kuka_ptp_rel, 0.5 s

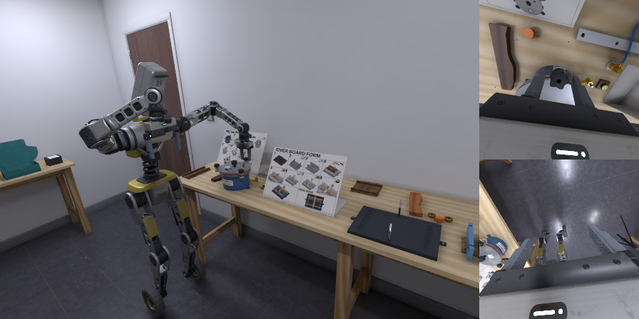R joints 111 31 -80 70 -79 115 -137, 499 -199 437, 0 0 -100, 0 -100 0, 110. L joints 22 104 -46 104 -83 65 -86, 305 513 150, 0 0 -100, 100 -2 0, 50. Torso joints 468. Base. Camera 1328 -711 699, -63 71 -33, 77 64 -9

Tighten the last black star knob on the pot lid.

R: PTP_REL {A1 0.08, A2 -0.05, A3 0.01, A4 -0.15, A5 0.01, A6 0.08, A7 -0.08}
L: PTP_REL {A1 -1.87, A2 0.46, A3 1.54, A4 0.08, A5 0.60, A6 -0.12, A7 56.38}
SET_torso({t1 -0.9})
